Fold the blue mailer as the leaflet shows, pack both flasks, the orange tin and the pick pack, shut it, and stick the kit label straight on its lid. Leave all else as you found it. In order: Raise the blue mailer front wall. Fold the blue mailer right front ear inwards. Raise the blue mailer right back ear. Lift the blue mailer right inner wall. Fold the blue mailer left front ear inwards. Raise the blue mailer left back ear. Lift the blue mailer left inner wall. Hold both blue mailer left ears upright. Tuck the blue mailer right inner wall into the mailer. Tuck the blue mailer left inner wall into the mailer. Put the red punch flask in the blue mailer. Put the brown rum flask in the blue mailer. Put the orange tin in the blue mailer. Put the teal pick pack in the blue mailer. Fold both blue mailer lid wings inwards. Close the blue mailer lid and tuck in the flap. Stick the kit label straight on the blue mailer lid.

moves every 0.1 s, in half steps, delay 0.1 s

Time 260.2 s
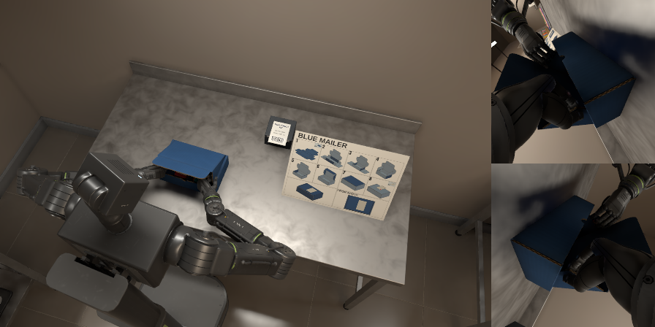C560 R469841427538534586408500540000t513526603i517535603m504536603r490549600l477573592e528806333 L418842444523534591403500524000t513475603i517466602m504465603r490454600l477449591e319795399

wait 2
R501500498500500500500 L501500498500500500500
Lt504472487i497521484r500501500
hold
R501500498
R501498498500500500500 L501498498500500500500
Lm501508496r500501500
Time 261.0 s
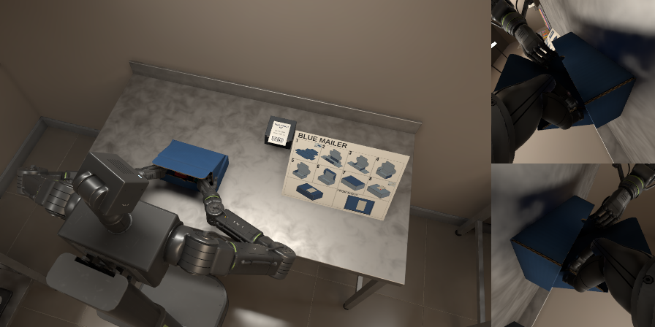C560 R469841427538533586408500540000t514526603i517535603m504536603r490549600l477573592e528806333 L418842444523533591403500524000t513476603i517467602m504465602r490455600l477449591e319795399

hold
R501500498
Rt505530486i497481487m502488492
R501498498500500500500
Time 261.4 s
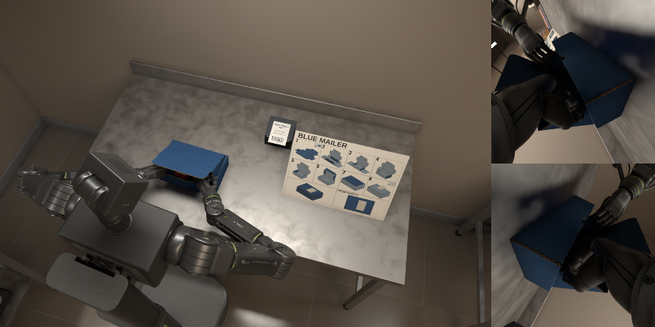C560 R469841427538533587408500540000t514525603i517535603m504536603r490549600l477573592e528806333 L419841444523533591403500524000t513476603i517467602m504466603r490456600l477449591e319795399

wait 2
R501500498 Li497521484r500501500
Rt502519493i498488493m501493495 Lt502481494i498513491m501505497
Rt500503499i500498499m500499499 Lt500497500i500502499m500501500r500499500
Rt500499500i500501500m500501500r500501500l500501500 Lt500501500i500499500m500499500l500499500
Rt500499500i500501500m500501500r500502500l500502499 Lt500501499i500498500m500498500r500497500l500498500
Rt500499500i500501501m500502500r500503500l500502499 Lt500501499i500498500m500498500r500497500l500497500
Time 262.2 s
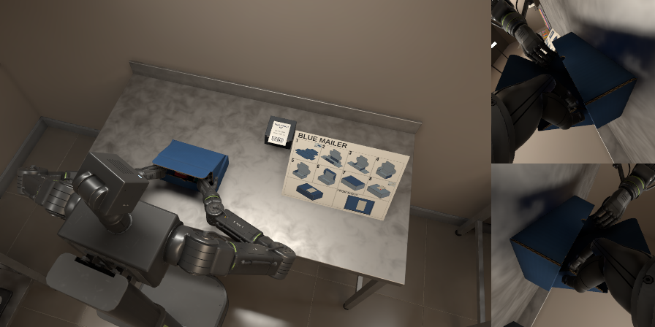C560 R469841427538533587408500540001t514523604i517537603m503537603r490550600l477574592e528806333 L419842444523533591403500524002t513479604i517465602m504464603r490455600l477448591e319795399

Rt500498500i500502501m500503500r500503500l500503499 Lt500502500i500498500m500497500r500497500l500497500
Rt500493500i501511501m500509501r500508501l500506498 Lt500505500i501487501m500489500r500492501l500493500
Rt500489500i500519501m500517501r500512502l500510496 Lt500509501i501478503m500481502r500488501l500487501
Rt499486501i500526502m500519502r500517502l499512495 Lt500513501i500477503m500475502r500483501l499483501
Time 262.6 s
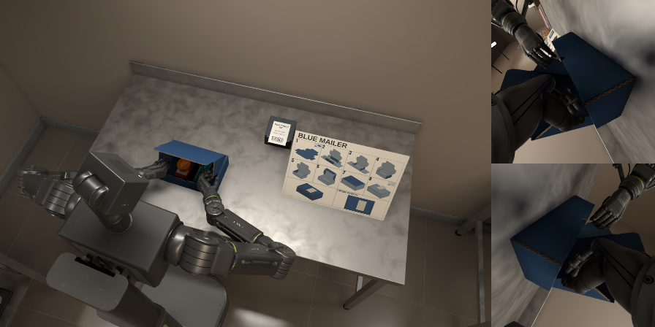C560 R469841427538533586408500540017t514517604i518547605m503547604r490559601l477579590e528806333 L419842444523534591403500524018t513484604i518453604m504453604r490447601l477439592e319795399

Rt499484501i499523501m500519502r500519501 Lt500515501i500477502m500476502r500482501l500483499
Rt499483500i500520500m500518501r500519500 Lt500515500i500480500r500485501l500486497
Rt500487500i500515499m500517500r500513499l500502499 Lt500509500i500487500m500488500r500489500l501493498
Rt500494500m500513500r500508500 Lt500502500l500498499
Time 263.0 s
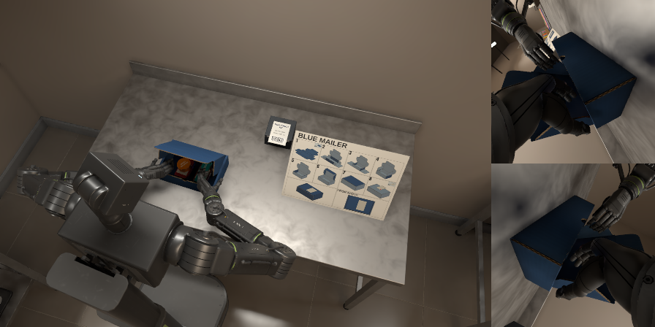C560 R469841427538533586408500540063t512497605i518575606m503571605r490581602l476588586e528806333 L419842444523534591403500524061t513501605i518426605m503429606r490427602l477420590e319795399

Rt500500499r500502500 Lt500498500l500502501
R498498493499500502500t500503500i500501500r500499500 L496496494t500496500i500499500l500503501
R499494480495502502500t500504500r500496500 L487494484495502502500l500502501
R496488464491504507500r500496500 L472488471490504503500
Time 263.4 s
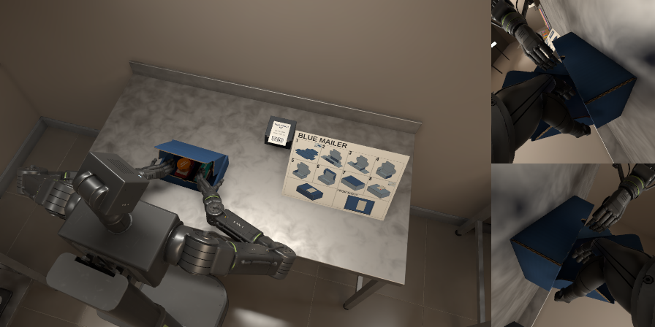C560 R469841426538534586408500540067t513498605i518579605m503578606r490582602l476588586e528806332 L418841444523534591403500524061t513498605i518425606m503425606r490424602l477422591e318794399

R488476451489508513500 L457478461483508506500
R482466449488510521500 L443468464474510507500
R482460462489514530500 L430464487466510511500
R485462477491518537500 L427466514461508513500
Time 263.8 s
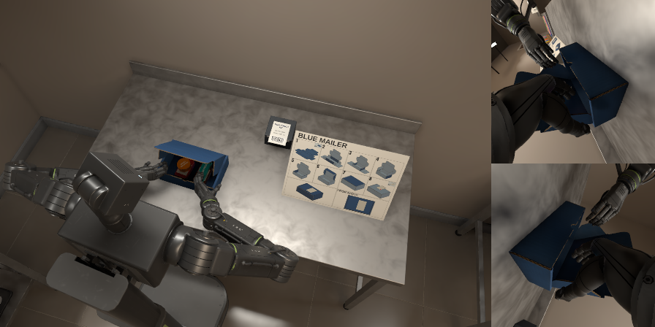C560 R467837418538544581411493545066t513500605i518579605m503578606r490580602l476588586e530804329 L409837438526547584404500529060t513497605i518424605m503425606r490424602l477422591e311781398

R487464489494520540500 L438470535458504515500
R488468493496518539500 L452474544459502513500
R489470494498516535500 L470480548462500510500
R489472494497516531500l500499501 L482484549467498509500
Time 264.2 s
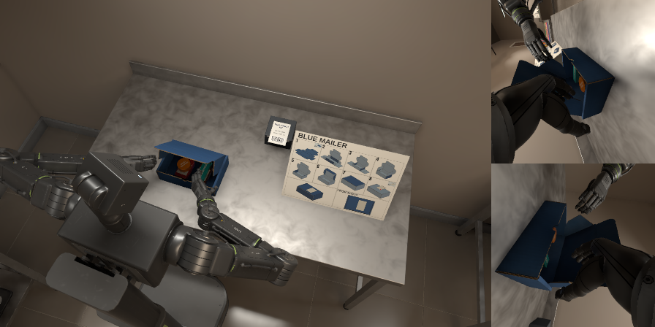C560 R464831417535556575420476555066t513500605i518579605m503578606r490580602l476588586e528806327 L400834444523567570405499532060t513497605i518424605m504425606r490424602l477422591e307767401

R489472494497514531500l500498501 L492488552467496509500
R487470495500516534500l500497501e487514500 L494490557464496510500e527474544
R482468496503516537500l500497501 L496490564462498512500
R476466496505518540500l500497502 L500490570459498513500
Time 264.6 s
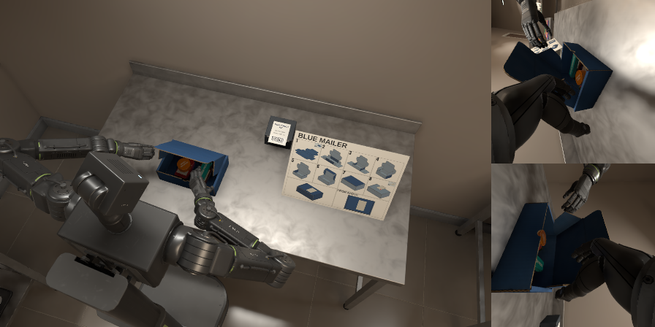C560 R462827416530563572432461562066t513500605i518579605m503578606r490580602l476584587e526809327 L398833454517582555405499530060t513497605i518424605m504425606r490424602l477422591e311762407

R472466496508518541500l500497502 L506490572457498514500
R467466498510518542500l501495502 L514494573455498513500
R464466500515516542500l500497501 L521496576455496513500
R461466501517516540500 L535502579455496511500e596512580
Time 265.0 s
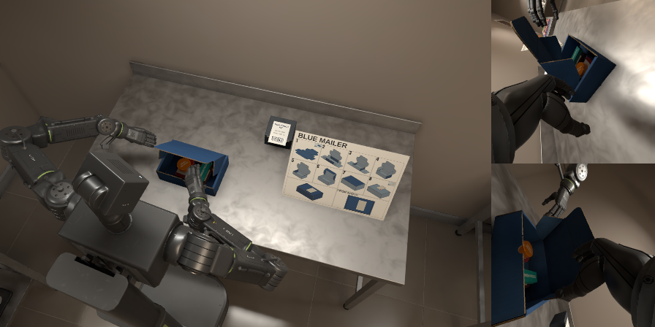C560 R456821416521566572450443566066t513500605i518579605m503578606r490580602l477579590e519815325 L399833466509594532404500529060t513497605i518424605m504425606r490424602l477422591e321763418

R460468500520516539500 L545506580457496514500e612514579
R457468501522516540500 L556510580457496514500e633520578
R455468501522516538500 L566514577457496514500e654528569
R449466505525516537500 L584518562459496513500e676536560
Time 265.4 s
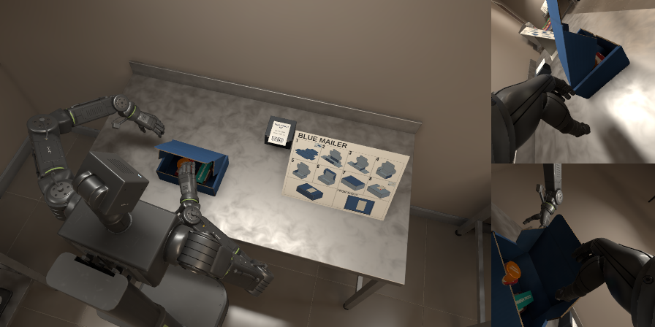C560 R448815417513561578472427562066t513500605i518579605m503578606r490580602l476580589e507823322 L407835480502600506404500527060t513497605i518424605m504425606r490424602l477422591e342766432

R445468510526518533500 L601526539464496510500e687542543
R441468517530520530500 L614530508473496509500
R436468523533522525500e394530521 L617530483483498506500
R430468530537522520500 L602528471489498507500
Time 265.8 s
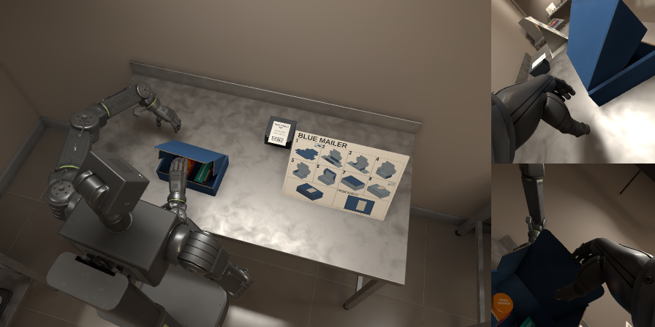C560 R439810420512550586494414551066t513500605i518579605m503578606r490580602l476580589e489830322 L425840484497599486403501526060t513497605i518424605m504425606r490424602l477422591e370773437

R428470535538522514500 L578522473494500504500
R436474534533520510500 L547514483
R450480526525514507500
R469486514516508504500 L506500496
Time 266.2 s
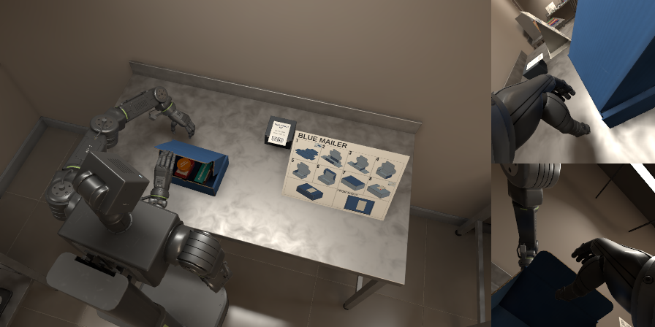C560 R428805426520534592506406534066t513500605i518579605m503578606r490580602l476580589e474832330 L435843481496598483403500526060t513497605i518424605m504425606r490424602l477422591e381775436

hold
hold
hold
hold
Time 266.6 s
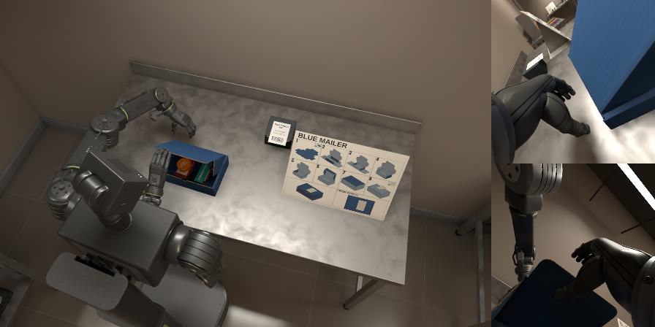C560 R426804427521531593507405530066t513500605i518579605m503578606r490580602l476580589e472831331 L435843480496599484403500526060t513497605i518424605m504425606r490424602l477422591e380775436

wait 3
L499498496
hold
hold
R503500503
R511500529 L508504490
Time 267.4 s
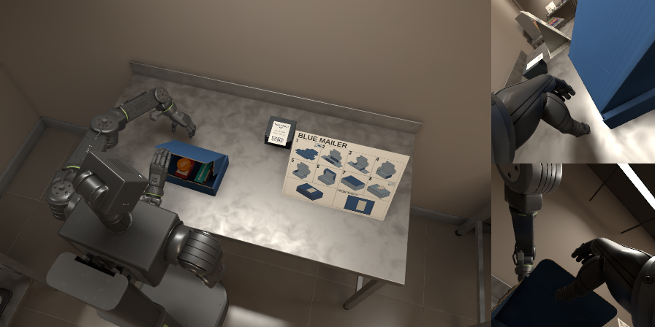C560 R426804427521531593507405531066t513500605i518579605m503578606r490580602l476580589e472831331 L435843480496599484403500526060t513497605i518424605m504425606r490424602l477422591e380775436

R521502559502502501500 L516512485
R529506579 L528524476
R530512581503502499500 L534530472
R527522567507500498500 L533530469
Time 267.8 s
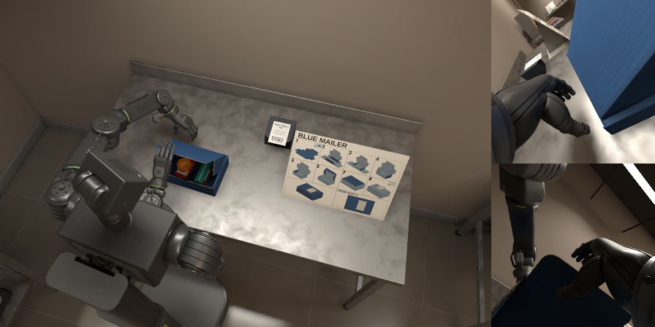C560 R430805439522530593507405530066t513500605i518579605m503578606r490580602l476580589e472830339 L438847478495599484403500526060t513497605i518424605m504425606r490424602l477422591e382777435

R518532549510500497500 L524524468500502500500
R508542518514500497500 L512516473
R498546493518500496500 L504510478
R492550476524500494500
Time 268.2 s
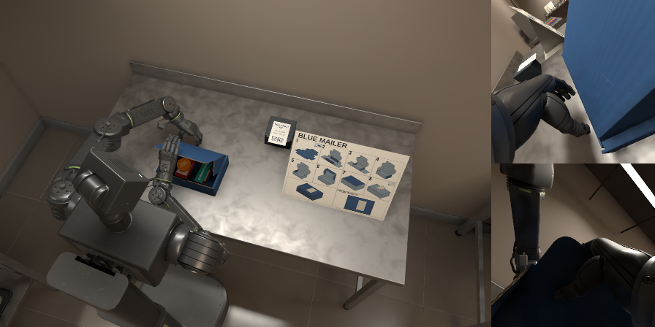C560 R432811444523523595505403522066t513500605i518579605m503578606r490580602l476580589e475829344 L442850474495599484404500527060t513497605i518424605m504425606r490424602l477422591e381779435

R492552476526500493500 L499500491
R495550483528498493500l500502499
R497548490525498494500l501499501
R501546498523498496500l500502499
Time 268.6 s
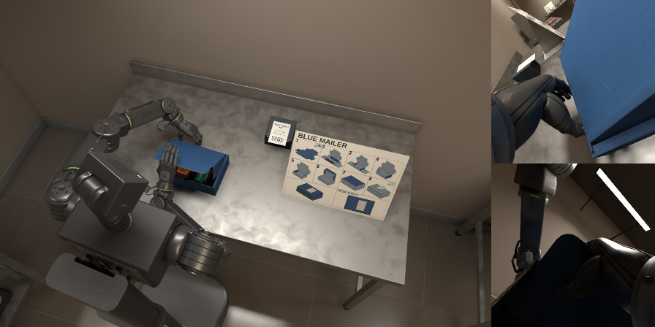C560 R430818440524507597501400507066t513500605i518579605m503578606r490580602l476582589e475828346 L441850473495599484404500526060t510497604i516424605m504425606r490424602l477422591e381779435

R502544505518498496500l501497501e484494522 L501500496t503500500
R504538512516498497500l502496501e480496520 Lt505500500i502500500
R506532517513498498500e478496520 Lt506500500
R505520515e485496518 Lt507499501i503499500
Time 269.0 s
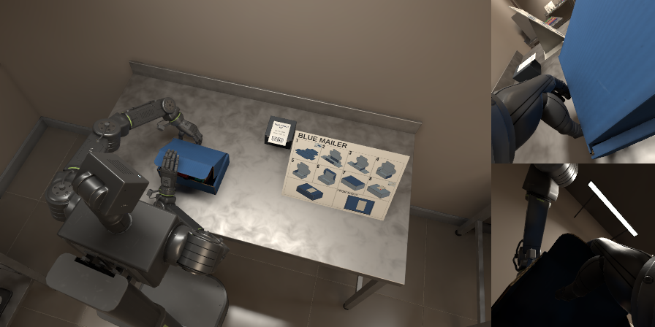C560 R430825441524497597498400498066t513500605i518579605m503578606r490580602l478576591e472828348 L442850473496599484403500526060t509497604i515425605m504425606r490424602l477422591e381779435

R502508505506496502500l500503499e492496510
Rl500504499 Lt507499501i504499500
Rl500504498 Lt507499500
Rl500503499 Li504499500
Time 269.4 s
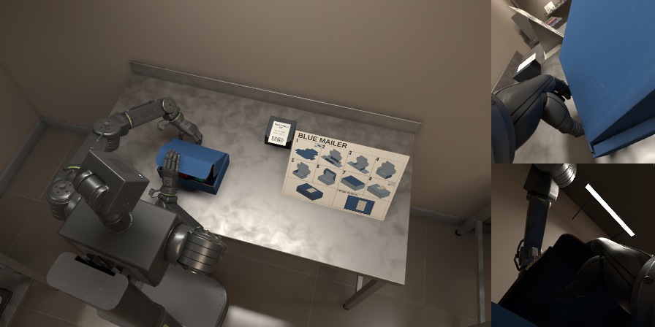C560 R430826441523495597499400495066t513500605i518579605m503578606r490580602l477578590e471828349 L441850473495599484404500526060t512497605i517425605m504425606r490424602l477422591e381779435

hold
Rl500500501 Lt506499500
R502498501t500502500i500496500m500497500r500497500l500502499 Li503499500
R503494497t500504500i500495500m500495500r500495500
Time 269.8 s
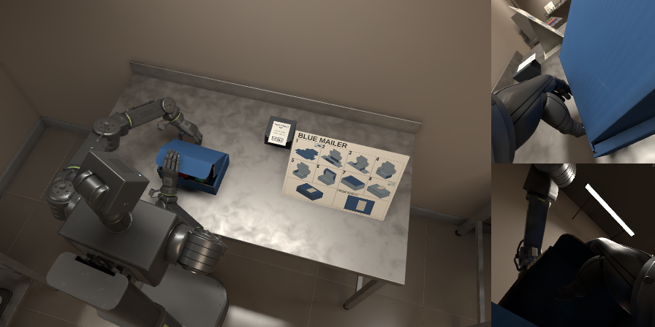C560 R430826441523495597499400495064t513500605i518578605m503578606r490579602l477580590e471828349 L441850474495599484404500526060t513497604i518425605m504425606r490424602l477422591e381779435

R505490493i500495500r500495500e502504490
R506484489500498500500t500504500i500495500m500495500r500495500l500503499e503508480
R507480486t500504500i500495500m500495500r500495500l500503499e505508474
R506478483497498501500t500504500i500495500m500495500r500495500 Lt503499500i501499500
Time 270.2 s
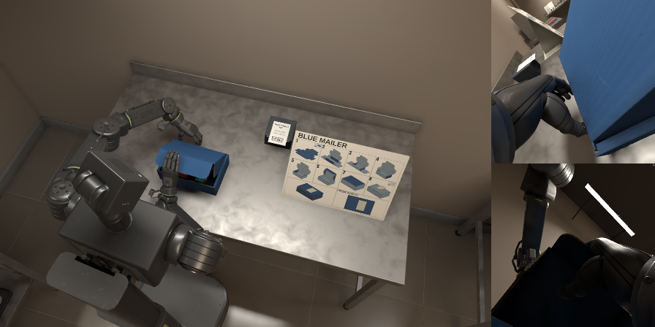C560 R431824440522496597499400496053t513505605i518571605m503571606r490572602l477584588e472829345 L441850473495599483404500526060t515497604i519424605m504425606r490424602l477422591e380779435

R507476481497498501500t500504500i500495500m500495500r500495500
R508474479497496501500t500504500i500495500m500495500r500495500l500501500 Lt501499500i500499500
R509472476i500495500m500494500r500495500 Lt500499500
R509470476499496502500t500504500i500495500m500494500r500495500l500501500 Lt499499500i499500500
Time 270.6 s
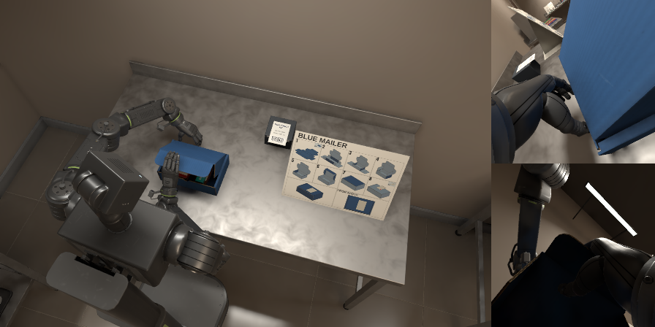C560 R432820437521498598499400498042t513510605i518565605m503565606r490566602l477585587e475830341 L441850473495598483404500527060t516497604i519424605m504425606r490424602l477422591e380779435

R507470475t500504500i500495500m500494500r500495500 Lt498499500
R506472477499496502500t500504500i500495500m500494500r500495500 Lt498500500i499500500
R506476479t500504500i500495500m500494500r500495500l500501499 Lt498500500i499500500
R506478483497498501500t500504500i500495500m500494500r500495500l500502499 Lt498501500
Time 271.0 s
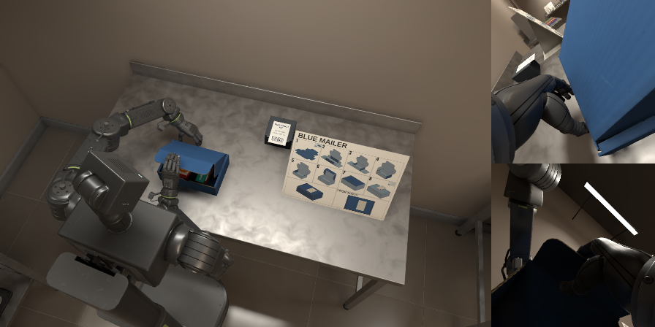C560 R433815433519499598500400499030t513514605i518558605m503557606r490559602l477586587e478830337 L442850473495599483404500527060t514496604i518424605m504425606r490424602l477422591e380779435

R505482485t500504500i500495500m500494500r499495500
R505484487t500505500i500495500m500494500r499495500
R502488488500498500500t500505500i500495500m500494500r500495500
R501490492t500505500i500495500m500494500r500495500
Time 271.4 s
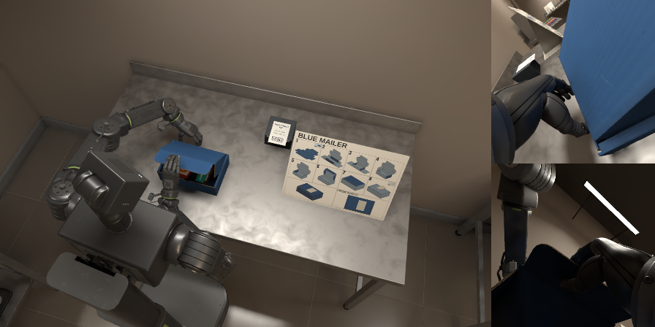C560 R434812431518500598500400500018t513520605i518552605m503549606r489553602l476588586e480831335 L442850473495599483404500527060t513497604i518424605m504425606r490424602l477422591e380779435

R502494494t500505500i500495500m500494500r500495500
Rt500505500i500494500m500494500r500495500
Rt500505500i500494500m500496499r500494500
Rt500505499i500494499r500494500
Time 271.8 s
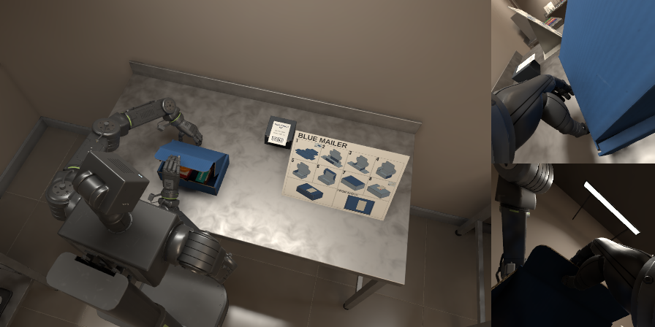C560 R434812431518500598500400500007t513524605i518546606m503543606r489548602l476588586e480831335 L442850473495599483404500527060t513497604i518424605m504425606r490424602l477422591e380779435

Rt500506499i500496499
Rt500505500i500498500
R499500497t500505498i500498499m500499499r500495500
R498506495503500499500t501513495i499492496m500496498
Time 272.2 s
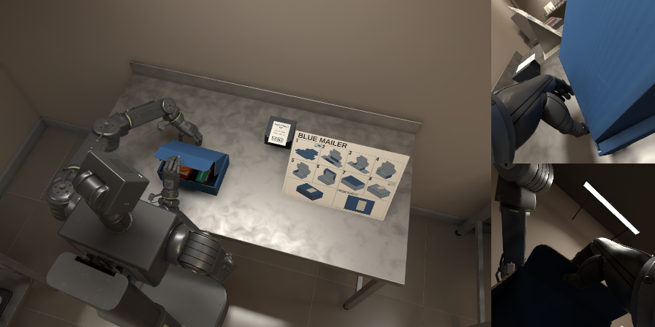C560 R434812431518500598500400500001t513528605i518543606m503542605r489542603l476588586e480831335 L442850473495599483404500527060t513497604i518424605m504425606r490424602l477422591e380779435

R498516493504500499500t502521491i499487494m501494497l500499501
R497528490506500500500t502521491i499489495m501494497r502494497
R499536491507500498500i500489495
R501540498m500494497
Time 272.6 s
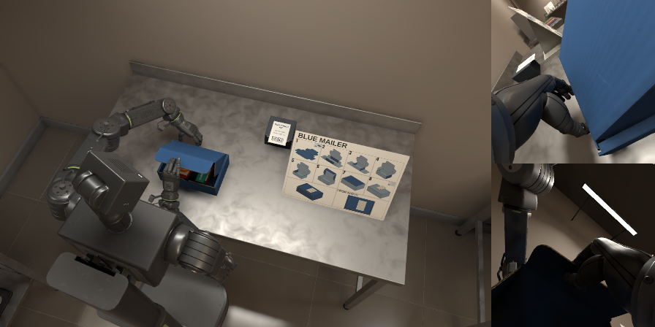C560 R433816430518497598500400497000t513530604i518541605m504541605r489541603l476587586e480830336 L441850473495599484404500527060t513497604i518424605m504425606r490424602l477422591e380779435

R504540506504500499500
R506540513r501495497
R506540517
R508536520497500501500
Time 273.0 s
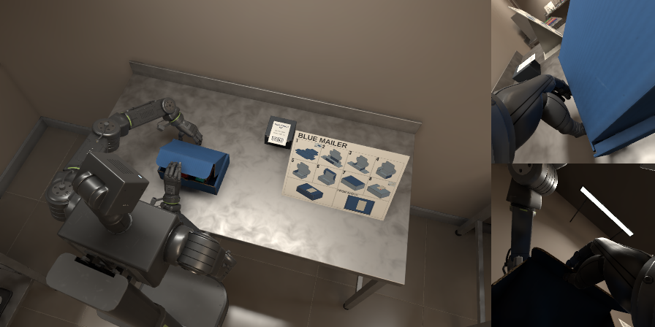C560 R434822431518494598499400494000t513529604i521539604m504541604r490540602l476587586e479830338 L441850473495599484403500526060t511497604i516424605m504425606r490424602l477422591e381779435

R509534522494500500500t502522491i495493497r500496498 Lt502500500i502501500
R510530525487500502500r500497498
R511526528484500503500 Li503501500
R510522525483498505500i499488494 Lt505500501
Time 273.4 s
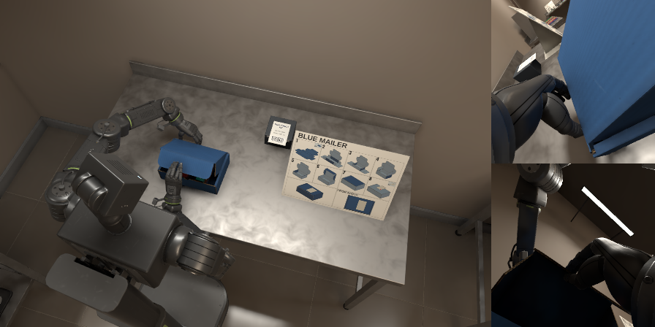C560 R434825432518496598498400496002t512530603i516543606m504547606r488546604l476587586e478830339 L441850473496599484403500525060t509497604i514424605m503425606r490424602l477422591e381779435

R510518521488498504500 Lt507501501i505502501
Rr502493497 Li506502501
Lt509500501i507502501
Lt507500501
